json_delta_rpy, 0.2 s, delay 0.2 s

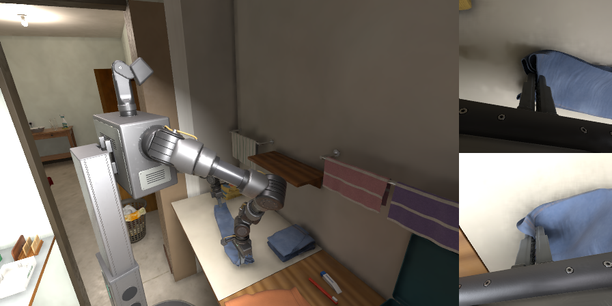R 342 -300 32, 2 8 -100, 27 96 9, 4. L 571 129 43, 10 -12 -99, -39 -92 7, 4. Base. Camera -247 -925 874, 62 71 -33, 74 -67 -5

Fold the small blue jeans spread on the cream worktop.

{"right": {"grip": 0.00}, "left": {"position": {"x": -3.6, "y": -10.9, "z": 11.9}, "rotation": {"roll": -0.1, "pitch": -0.4, "yaw": 0.4}, "grip": 0.00}}
